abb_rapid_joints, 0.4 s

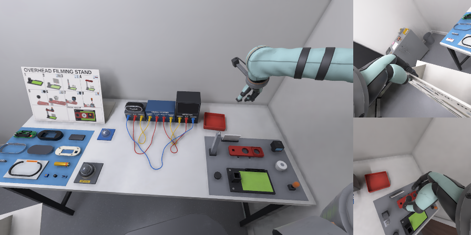R joints 83 86 -87 108 106 -94 155, 459 -381 1091, 9 32 -94, 17 -94 -30, 11, tips 15 22 90, 15 56 92, 6 36 62. L joints -29 61 50 126 91 -130 108, 229 590 1119, -2 -1 -100, -39 -92 1, 0, tips -1 -45 99, 16 -36 101, 5 -51 107. Torso joints 359. Base. Head -14 46. Camera 84 -19 1490, 66 -17 -74, -25 -97 1
T_ROB_R: MoveAbsJ [82.7,85.6,-87.3,108.4,105.9,-94.5,155.4], vmax, fine, tool0;
T_ROB_R: g_MoveTo 11.4;
T_ROB_R: Set_thumb [14.5,22.4,90.4];
T_ROB_R: Set_index [14.6,56.4,92.0];
T_ROB_R: Set_middle [5.6,36.4,62.5];
T_ROB_L: MoveAbsJ [-29.2,60.9,49.6,126.1,90.8,-129.5,107.8], vmax, fine, tool0;
T_ROB_L: g_MoveTo 0.0;
T_ROB_L: Set_thumb [-0.6,-44.8,99.3];
T_ROB_L: Set_index [16.4,-36.3,100.5];
T_ROB_L: Set_middle [4.6,-50.5,106.7];
Set_torso [359.1];
Set_base [0.0,0.0,0.0];
Set_head [-14.3,45.7];

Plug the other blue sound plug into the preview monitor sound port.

T_ROB_R: MoveAbsJ [83.2,85.9,-87.2,108.5,106.4,-94.9,155.4], vmax, fine, tool0;
T_ROB_R: g_MoveTo 11.2;
T_ROB_R: Set_thumb [14.6,22.5,90.4];
T_ROB_R: Set_index [14.5,56.3,92.0];
T_ROB_R: Set_middle [5.6,36.4,62.6];
T_ROB_L: MoveAbsJ [-19.8,76.9,39.2,123.3,98.6,-126.6,114.2], vmax, fine, tool0;
T_ROB_L: Set_thumb [14.9,-58.7,93.5];
T_ROB_L: Set_index [17.1,-34.6,100.0];
T_ROB_L: Set_middle [4.0,-38.6,100.7];
Set_torso [355.5];
Set_base [0.0,-0.1,0.0];
